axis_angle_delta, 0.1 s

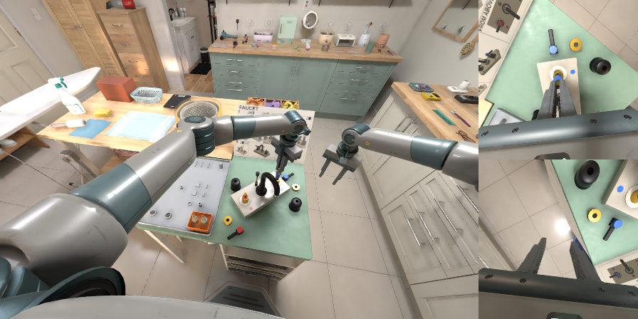R 672 -316 118, 0 0 -100, 55 84 0, 54. L 663 -87 149, 0 0 -100, -73 -68 0, 8. Base. Head 10 48. Camera 135 11 777, 66 12 -75, 17 -98 0

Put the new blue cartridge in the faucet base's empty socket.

right position: 0.0 0.0 0.0; rotation: -0.95 0.32 0.01 0.1
left position: -0.1 0.1 -1.0; rotation: 0.76 0.57 0.32 0.1; gripper: 0.0
base: 0.0 0.0 0.0
